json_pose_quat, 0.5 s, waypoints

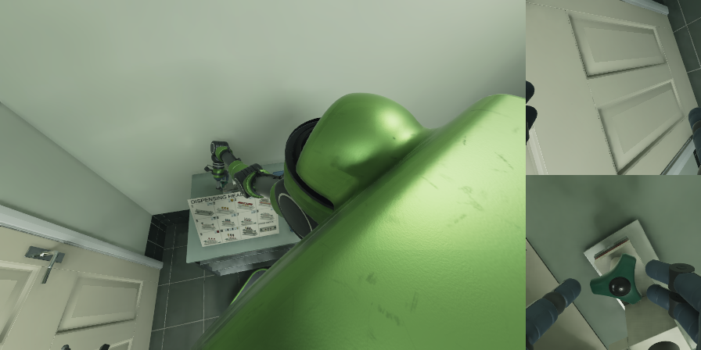R 598 -347 123, 0 0 -100, 45 -90 0, 56, tips 0 -37 146, 12 35 147, -12 36 146. L 427 422 184, 68 18 -71, -68 -18 -71, 126, tips 0 75 145, 12 -74 147, -12 -74 147. Base. Head -52 55. Camera 79 -58 994, 35 -45 -82, -79 -61 0
{"right": {"position": [0.598, -0.347, 0.123], "rotation": [0.001, -0.973, -0.229, -0.001], "gripper": 0.056, "thumb": [0.000, -0.037, 0.146], "index": [0.012, 0.035, 0.147], "middle": [-0.012, 0.036, 0.146]}, "left": {"position": [0.427, 0.422, 0.184], "rotation": [0.304, -0.733, 0.562, -0.233], "gripper": 0.126, "thumb": [0.000, 0.075, 0.145], "index": [0.012, -0.074, 0.147], "middle": [-0.012, -0.074, 0.147]}, "base": [0.000, 0.000, 0.000], "head": [-0.909, 0.959]}

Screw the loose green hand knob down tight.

{"right": {"position": [0.598, -0.348, 0.117], "rotation": [0.000, -0.974, -0.228, -0.001], "gripper": 0.047, "thumb": [0.000, -0.032, 0.146], "index": [0.012, 0.030, 0.147], "middle": [-0.012, 0.032, 0.147]}, "left": {"position": [0.427, 0.422, 0.185], "rotation": [0.306, -0.732, 0.562, -0.234]}, "base": [0.000, 0.000, 0.001], "head": [-0.907, 0.959]}
